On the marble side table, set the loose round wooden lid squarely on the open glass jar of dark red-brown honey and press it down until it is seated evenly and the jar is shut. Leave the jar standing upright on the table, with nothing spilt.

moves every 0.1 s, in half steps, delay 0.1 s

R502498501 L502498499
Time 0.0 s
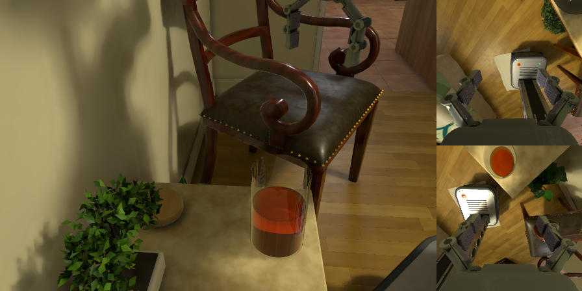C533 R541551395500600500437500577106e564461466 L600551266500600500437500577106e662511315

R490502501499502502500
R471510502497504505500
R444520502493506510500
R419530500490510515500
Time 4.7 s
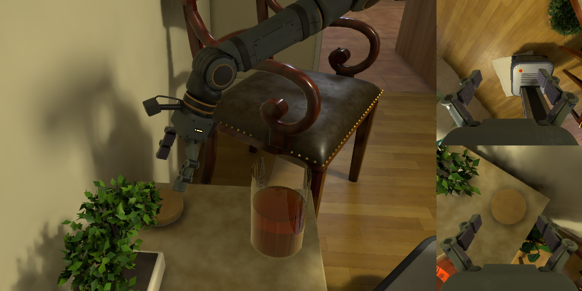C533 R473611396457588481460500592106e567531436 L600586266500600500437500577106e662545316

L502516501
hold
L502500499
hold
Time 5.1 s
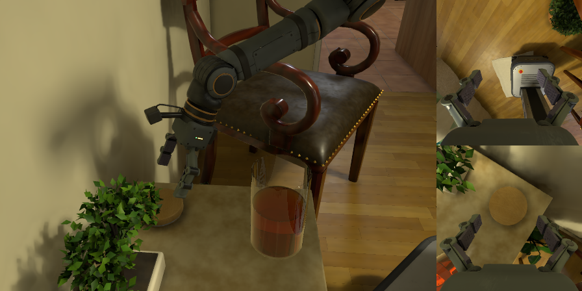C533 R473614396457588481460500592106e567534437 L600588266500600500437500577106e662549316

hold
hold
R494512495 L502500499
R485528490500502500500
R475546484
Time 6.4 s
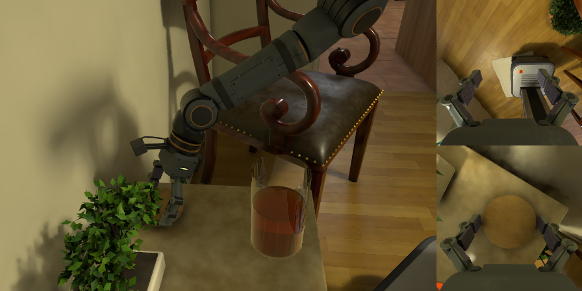C533 R465628392457588481461500592106e558535417 L600589266500600500437500577106e662549316

R502498499500500500480
hold
hold
hold
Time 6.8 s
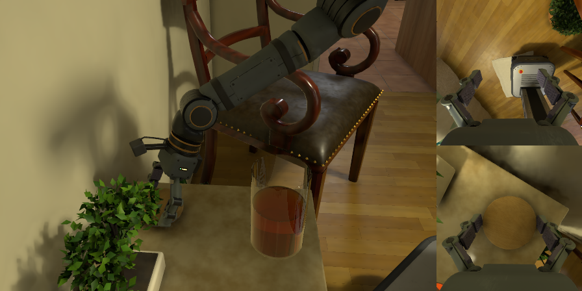C533 R465628392457588481461500592098e558535417 L600589266500600500437500577106e662549316

hold
hold
hold
hold
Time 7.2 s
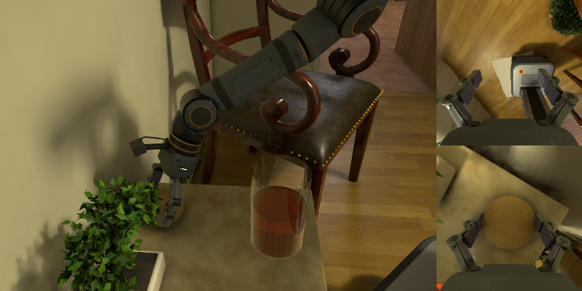C533 R465628392457588481461500592098e558535417 L600589266500600500437500577106e662549316

R507476504502500499500
R516454506
R535426507
R556410505
R571400494
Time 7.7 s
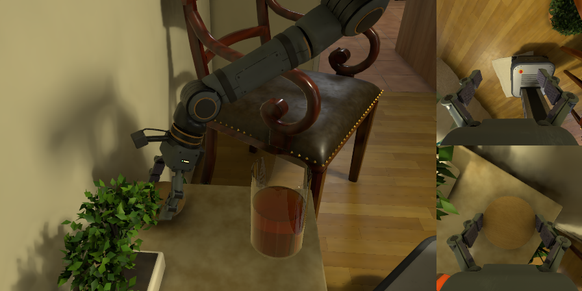C533 R468620393457589483461499592098e565536429 L600589266500600500437500577106e662549316

R576398480
R577398472
R578398467
R578398467
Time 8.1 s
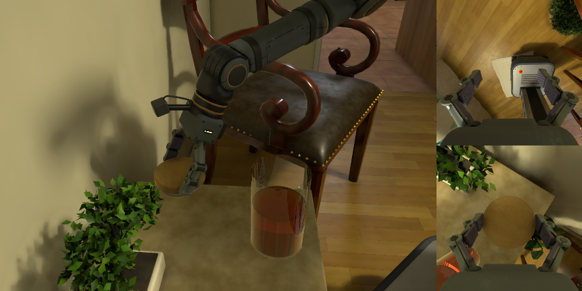C533 R481603390456588483461499592098e571530446 L600589266500600500437500577106e662549315

R580400467
R586408465
R593418461
R600434459
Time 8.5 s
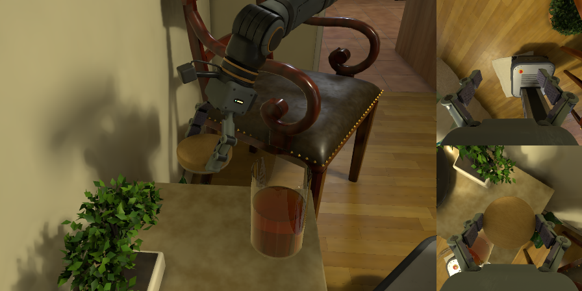C533 R494587384456588482461499592098e570519457 L600589266500600500437500577106e662549315

R608450454
R612470455
R608486456
R589498464
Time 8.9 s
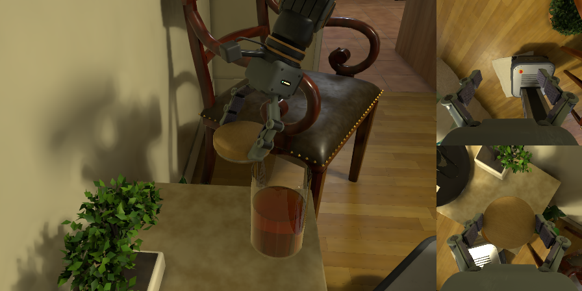C533 R512579377457588482461500592098e578523457 L600589266500600500437500577106e662549315

R567504472
R539504485
R519502493
hold
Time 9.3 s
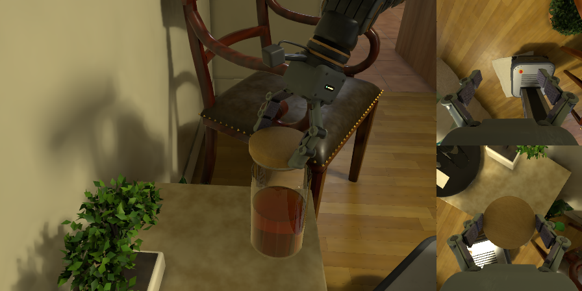C533 R523580372457588482461500592098e591533451 L600589266500600500437500577106e662549315

hold
hold
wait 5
R502512499
R503524497
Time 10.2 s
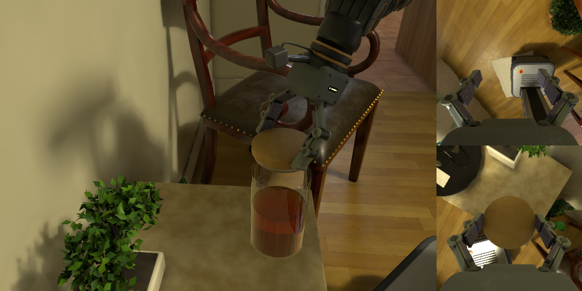C533 R523580372457589482461500592098e591533451 L600589266500600500437500577106e662549315

R503530497
R503528497
R502524499
R502522499
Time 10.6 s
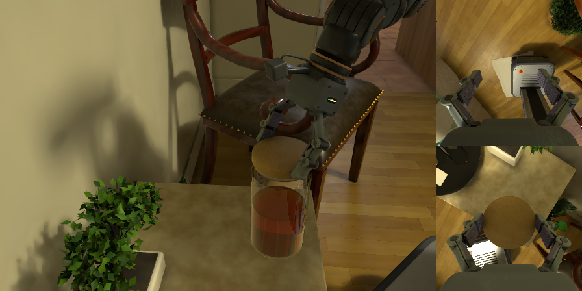C533 R523585372457589482461500592098e596537447 L600589266500600500437500577106e662549315

R502520501
R502520499
R502522501
R502520501
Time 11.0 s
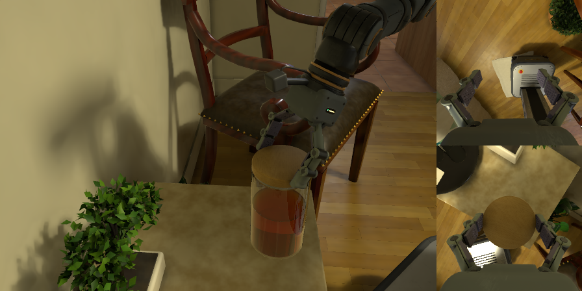C533 R523589372457588482461500592098e599538445 L600589266500600500437500577106e662549315

R502518501
hold
hold
hold
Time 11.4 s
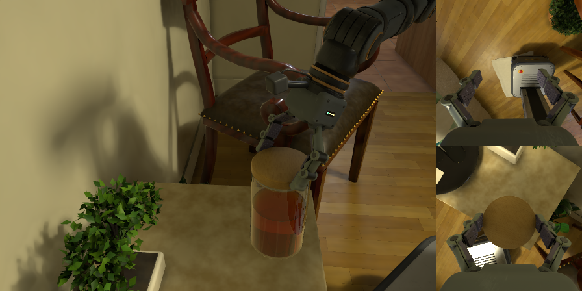C533 R523589372456588481460500592098e599538445 L601589266500600500437500577106e662549315

R502512501
R502508501501500498510
R502506501
hold
hold
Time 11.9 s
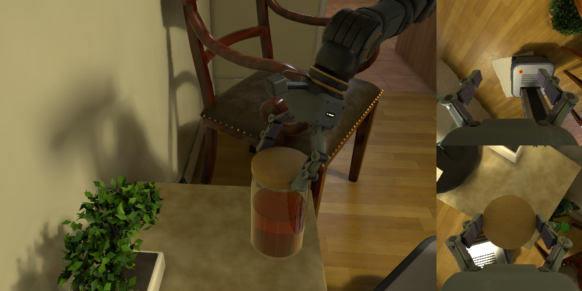C533 R523591372457589482460500592106e599538445 L600589265500600500437500577106e662549315

R502494501
R502484501
R501470502
R498448499
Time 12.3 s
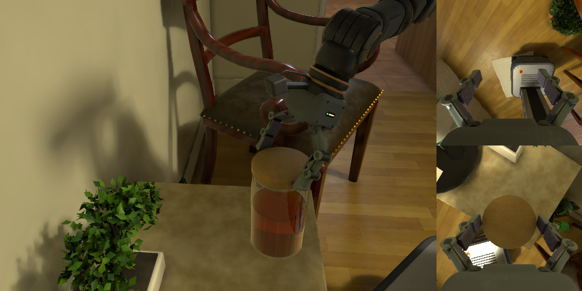C533 R523588372457589482461500592106e598537446 L600589266500600500437500577106e662549315

R495428497
R490412495
R486406494
R486418494
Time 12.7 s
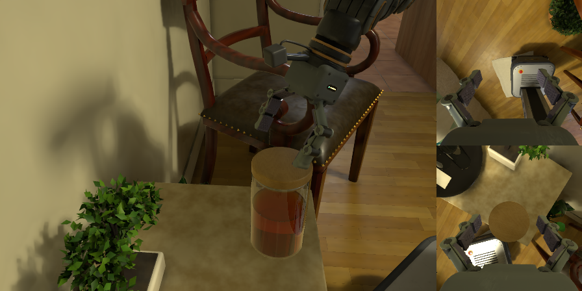C533 R522575371457588482461500592106e586532452 L600589266500600500437500577106e662549315

R488436495
R493462498
hold
hold
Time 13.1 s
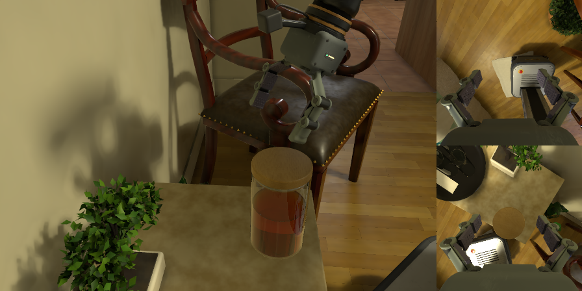C533 R520567370457589482461500592106e577526454 L600589266500600500437500577106e662549315

hold
R502498499
hold
hold
hold
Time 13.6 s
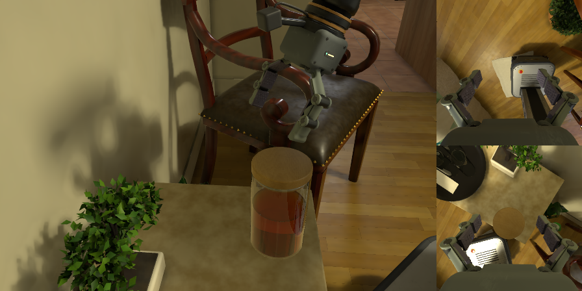C533 R520567370457589482460500592106e577526454 L600589266500600500437500577106e662549315

hold
hold
hold
hold
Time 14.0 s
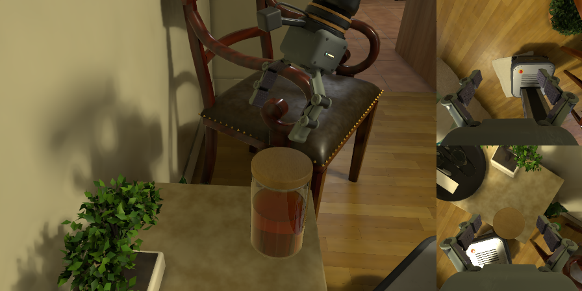C533 R520567370457589482460500592106e577526454 L600589266500600500437500577106e662549315

hold
hold
hold
hold
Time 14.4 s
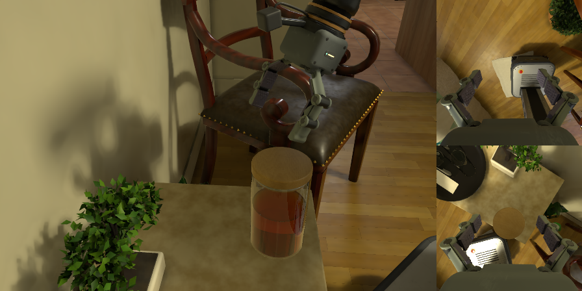C533 R520567370457589482460500592106e577526454 L600589266500600500437500577106e662549315

done
